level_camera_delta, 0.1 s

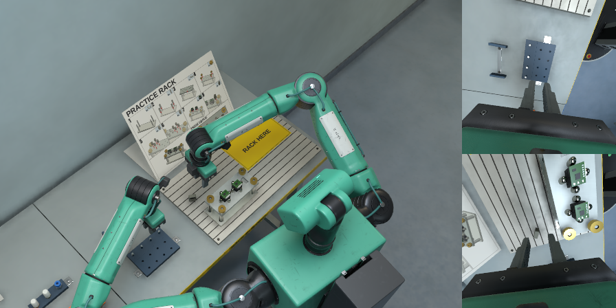R -36 1491 930, 1 100 0, 63 -1 -78, 34. L -184 1434 722, 1 100 0, 72 0 -69, 16. Base. Camera 1616, 4 82 57, 100 -4 0

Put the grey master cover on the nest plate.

R480511500500534501500 L500500500 B500500500
